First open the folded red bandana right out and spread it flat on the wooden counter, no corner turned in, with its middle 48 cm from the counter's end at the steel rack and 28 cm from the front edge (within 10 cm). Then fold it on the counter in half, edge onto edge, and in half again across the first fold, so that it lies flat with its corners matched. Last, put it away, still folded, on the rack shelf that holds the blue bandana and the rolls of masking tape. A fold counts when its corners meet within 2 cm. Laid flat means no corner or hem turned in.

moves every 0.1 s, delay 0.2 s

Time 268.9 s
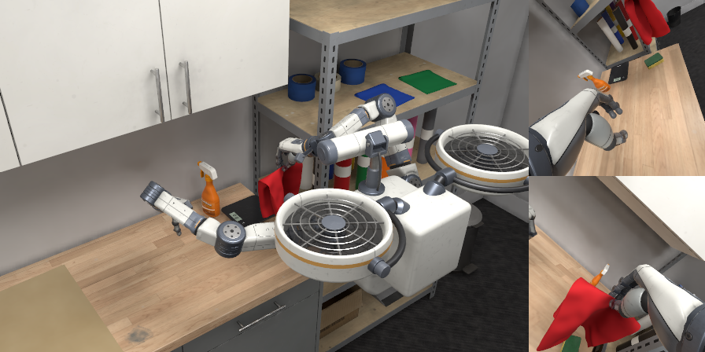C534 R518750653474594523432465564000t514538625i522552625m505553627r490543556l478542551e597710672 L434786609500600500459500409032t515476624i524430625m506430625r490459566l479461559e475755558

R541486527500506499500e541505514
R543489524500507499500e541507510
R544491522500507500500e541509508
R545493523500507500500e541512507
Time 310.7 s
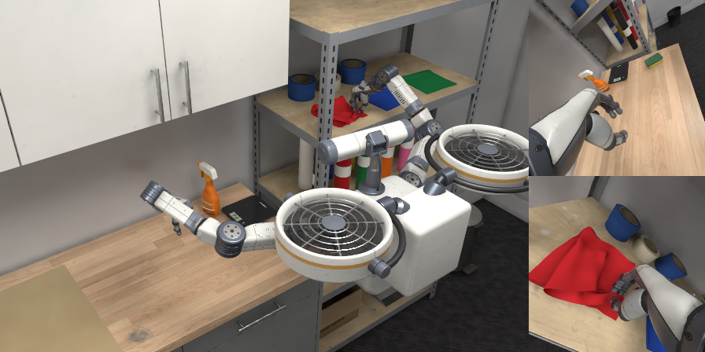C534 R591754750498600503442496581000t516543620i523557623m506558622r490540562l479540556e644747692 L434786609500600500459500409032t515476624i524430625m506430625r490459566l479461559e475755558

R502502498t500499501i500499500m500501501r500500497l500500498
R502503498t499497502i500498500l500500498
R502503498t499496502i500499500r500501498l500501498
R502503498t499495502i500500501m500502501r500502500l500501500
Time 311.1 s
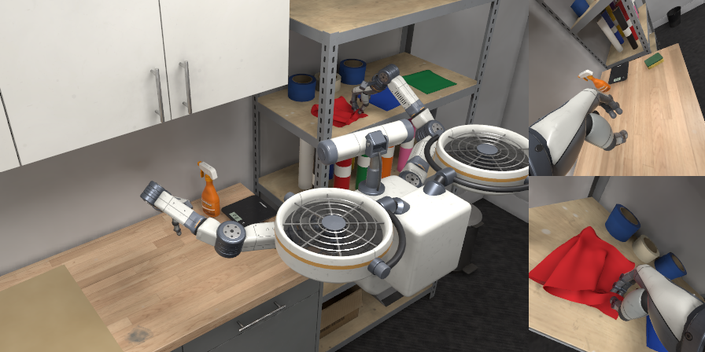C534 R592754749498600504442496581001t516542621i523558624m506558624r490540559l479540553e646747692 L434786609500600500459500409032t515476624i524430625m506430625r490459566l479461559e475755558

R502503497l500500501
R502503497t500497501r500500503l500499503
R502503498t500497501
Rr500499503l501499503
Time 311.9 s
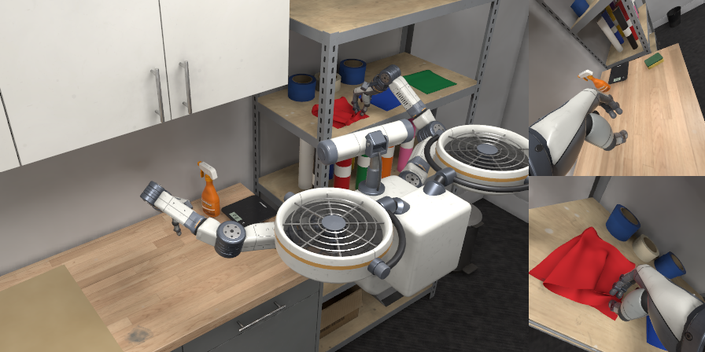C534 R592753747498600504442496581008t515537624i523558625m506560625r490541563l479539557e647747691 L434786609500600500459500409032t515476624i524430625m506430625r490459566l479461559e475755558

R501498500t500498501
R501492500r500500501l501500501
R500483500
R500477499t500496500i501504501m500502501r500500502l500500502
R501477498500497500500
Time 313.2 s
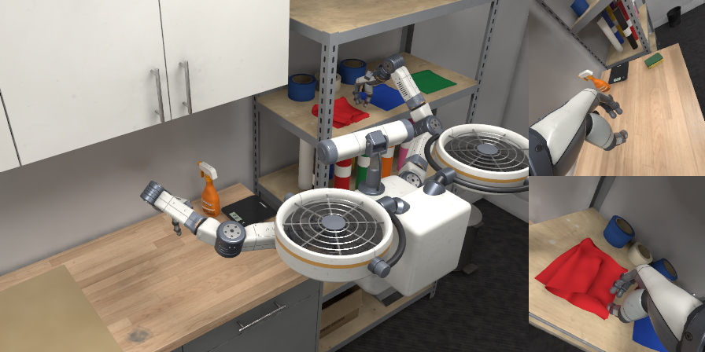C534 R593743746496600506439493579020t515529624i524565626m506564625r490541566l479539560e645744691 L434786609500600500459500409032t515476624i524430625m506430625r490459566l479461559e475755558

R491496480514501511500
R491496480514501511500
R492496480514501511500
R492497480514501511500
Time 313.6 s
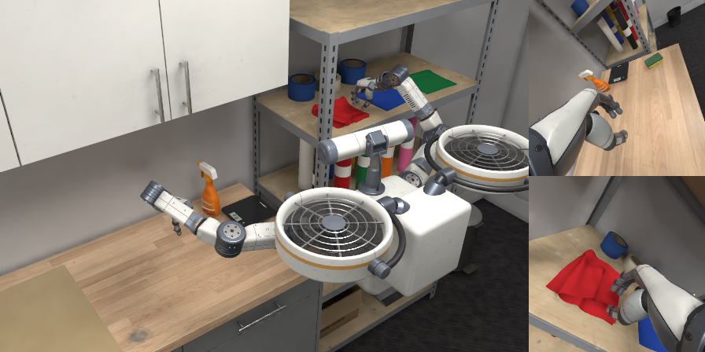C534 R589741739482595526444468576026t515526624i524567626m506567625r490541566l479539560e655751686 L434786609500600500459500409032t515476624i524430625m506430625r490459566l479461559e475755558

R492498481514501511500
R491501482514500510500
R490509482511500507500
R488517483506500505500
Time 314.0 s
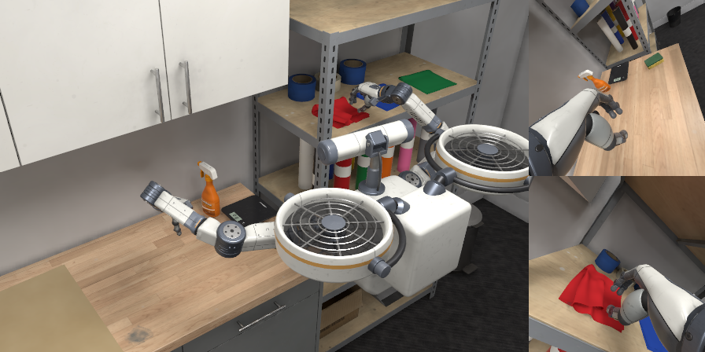C534 R585739731468583546452444567026t515526624i524567626m506567625r490541566l479539560e664757680 L434786609500600500459500409032t515476624i524430625m506430625r490459566l479461559e475755558

R487523487
R488525493
R487516505
R486506514
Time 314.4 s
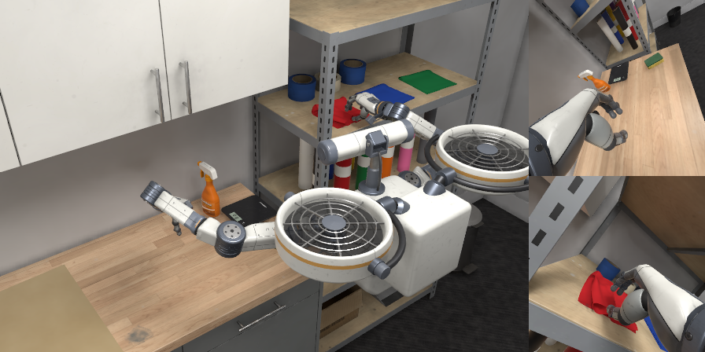C534 R579747725463576553456435562026t515526624i524567626m506567625r490541566l479539560e667760676 L434786609500600500459500409032t515476624i524430625m506430625r490459566l479461559e475755558

R488501515
R492500511
hold
hold
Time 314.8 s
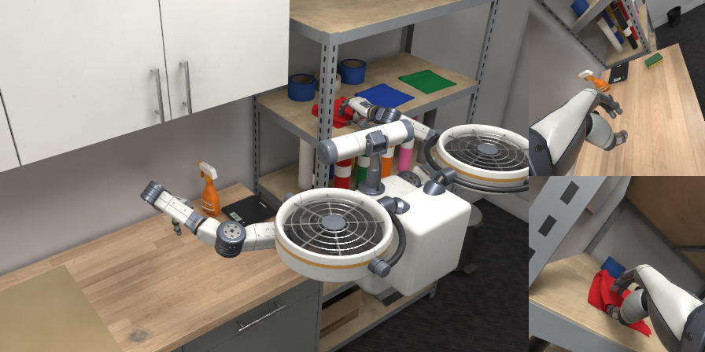C534 R574749729463577552456436563026t515526624i524567626m506567625r490541566l479539560e663759680 L434786609500600500459500409032t515476624i524430625m506430625r490459566l479461559e475755558

R500500500
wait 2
R498499499
R495498497
R491497495
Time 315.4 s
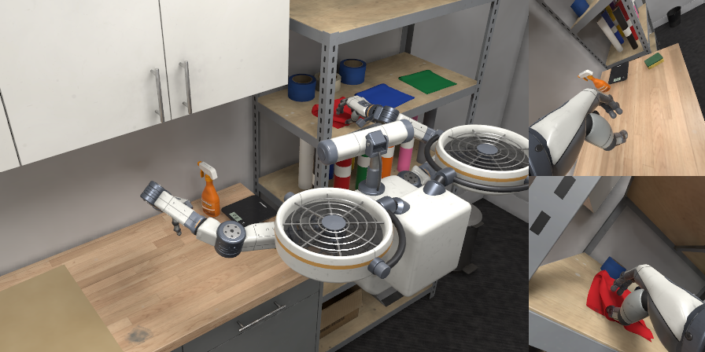C534 R574749730463577552456436563026t515526624i524567626m506567625r490541566l479539560e663758681 L434786609500600500459500409032t515476624i524430625m506430625r490459566l479461559e475755558

R489497493
R488498493
R489499493
R491500494
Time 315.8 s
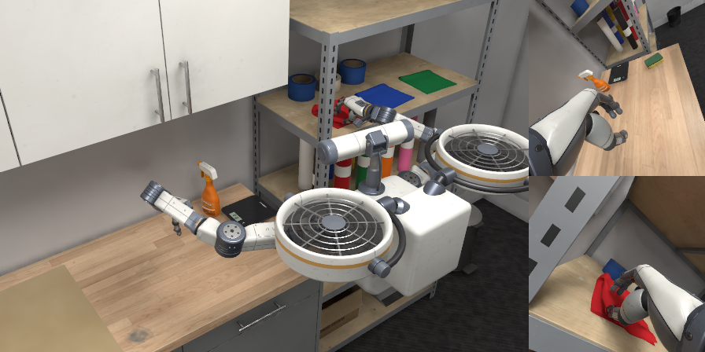C534 R570748728463577552456436563026t515526624i524567626m506567625r490541566l479539560e660757684 L434786609500600500459500409032t515476624i524430625m506430625r490459566l479461559e475755558

R493500495
hold
R499500499
hold
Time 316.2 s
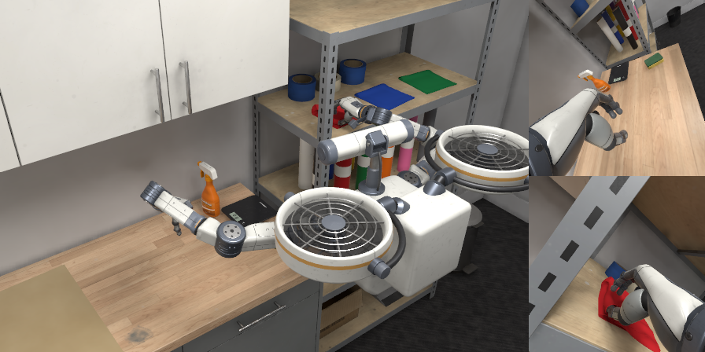C534 R566748725463577552456436562026t515526624i524567626m506567625r490541566l479539560e657756686 L434786609500600500459500409032t515476624i524430625m506430625r490459566l479461559e475755558

hold
R503499497
R506498493
R510498488
R513497486
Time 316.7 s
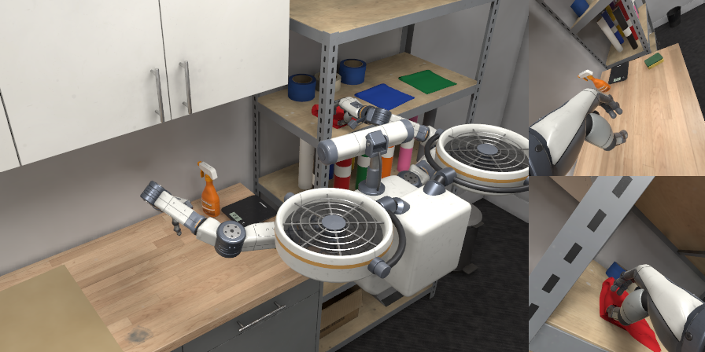C534 R567748724463577552456436563026t515526624i524567626m506567625r490541566l479539560e658756685 L434786609500600500459500409032t515476624i524430625m506430625r490459566l479461559e475755558

R515493489498500498500
R516489494495500496500
R517486502492500494500
R518482506490500493500e495489503
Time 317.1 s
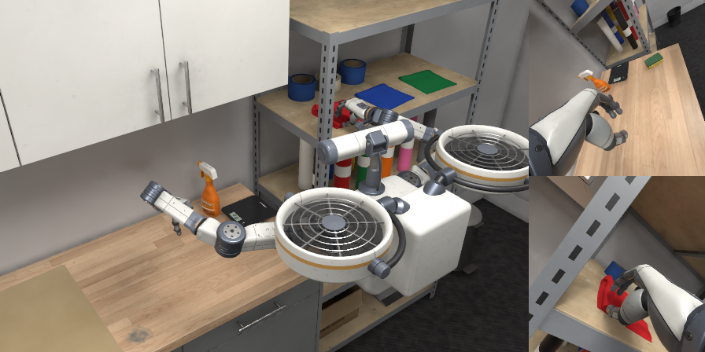C534 R573746719464578551455438564026t515526624i524567626m506567625r490541566l479539560e661756682 L434786609500600500459500409032t515476624i524430625m506430625r490459566l479461559e475755558

R519480508489500493500
R520479508489500492500
R523479505491500493500
R526478502493500495500
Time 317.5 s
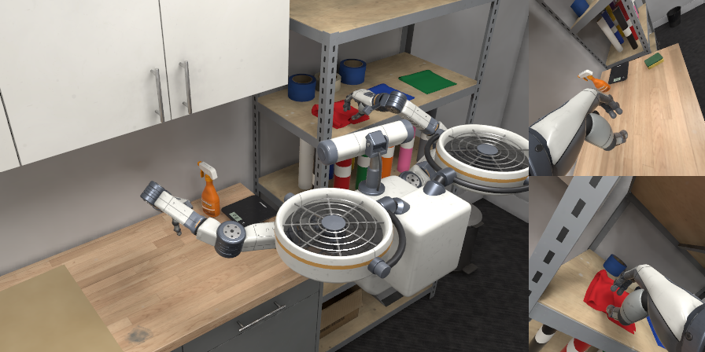C534 R581738722472588538449453572026t515526624i524567626m506567625r490541566l479539560e658751684 L434786609500600500459500409032t515476624i524430625m506430625r490459566l479461559e475755558

R535474496495500496500
R540473491497500497500
R532479492498500498500
R520487495
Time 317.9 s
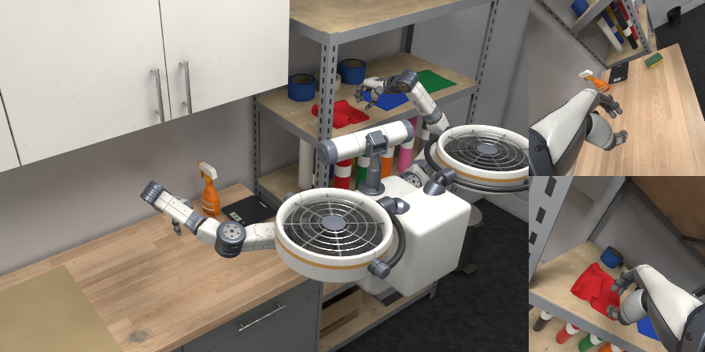C534 R595728721479593529446464576026t515526624i524567626m506568625r490541566l479539560e656746684 L434786609500600500459500409032t515476624i524430625m506430625r490459566l479461559e475755559

R509494498
hold
hold
hold
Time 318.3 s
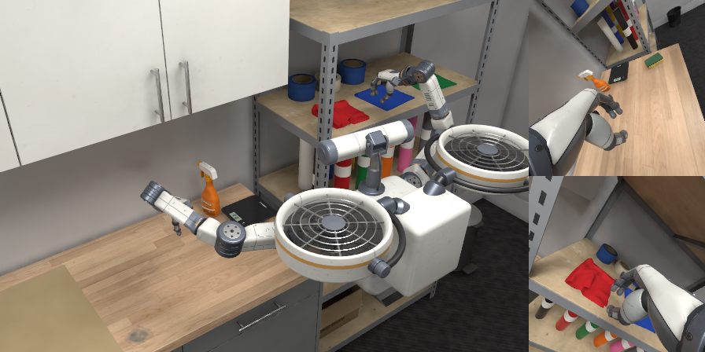C534 R602723719480594528445466576026t515526624i524567626m506568625r490541566l479539560e656745684 L434786609500600500459500409032t515476624i524430625m506430625r490459566l479461559e475755559

hold
hold
R499500501
hold
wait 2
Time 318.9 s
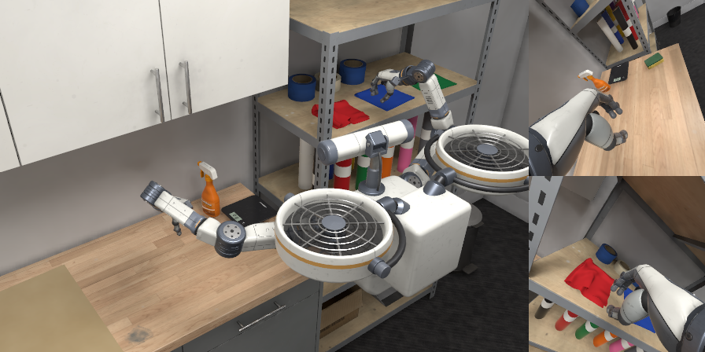C534 R602723719480594528445466576026t515526624i524567626m506568625r490541566l479539560e656745684 L434786609500600500459500409032t515476624i524430625m506430625r490459566l479461559e475755559

R502500499t500495500i500505500m500505500
R503499498499500500500t500490500i500510500m500510500
R505498497t500490500
R506498496499500499500
R507499495
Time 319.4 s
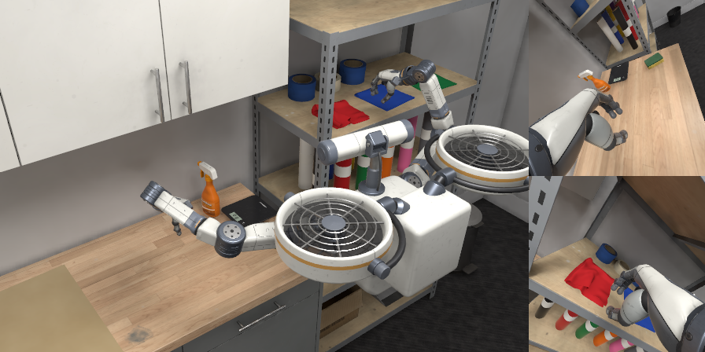C534 R603723719480594527445466577039t515520624i524574626m506574626r490541566l479539560e656745684 L434786609500600500459500409032t515476624i524430625m506430625r490459566l479461559e475755558

R506498495499500499500
R505498496499500499500
R503499498499500499500
R502500499
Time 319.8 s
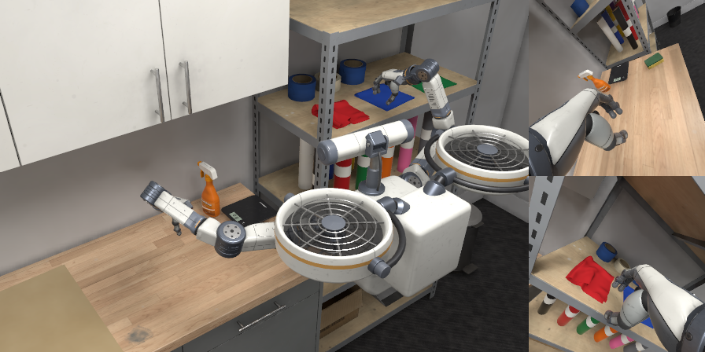C534 R606722717481595526445468577047t515516624i524577626m506577626r490541566l479539560e656744683 L434786609500600500459500409032t515476624i524430625m506430625r490459566l479461559e475755558

hold
hold
hold
hold
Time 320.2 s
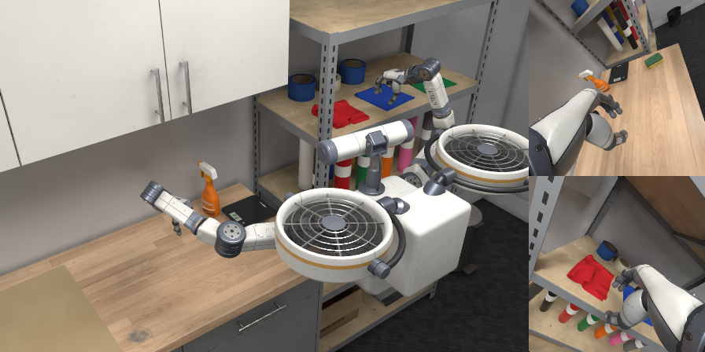C534 R607722716482595525445469577047t515516624i524577626m506577626r490541566l479539560e656744683 L434786609500600500459500409032t515476624i524430625m506430625r490459566l479461559e475755559

hold
hold
hold
hold
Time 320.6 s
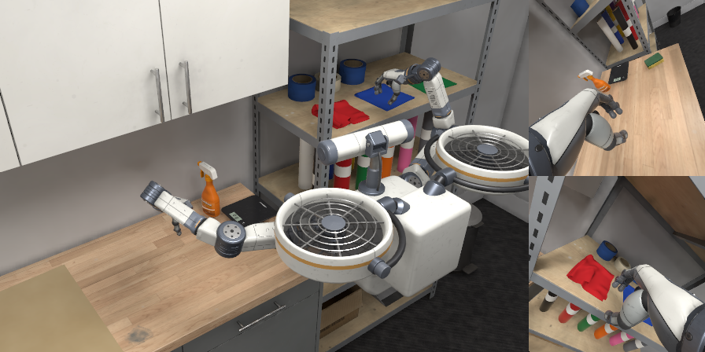C534 R607722716482595525445469577047t515516624i524577626m506577626r490541566l479539560e656744683 L434786609500600500459500409032t515476624i524430625m506430625r490459566l479461559e475755559

hold
hold
hold
hold
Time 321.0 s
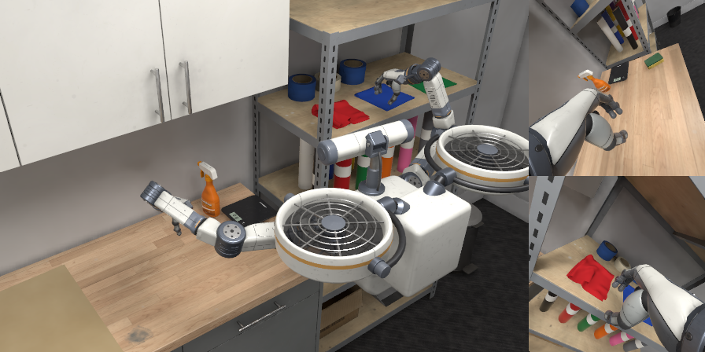C534 R607722716482595525445469577047t515516624i524577626m506577626r490541566l479539560e656744683 L434786609500600500459500409032t515476624i524430625m506430625r490459566l479461559e475755559

done
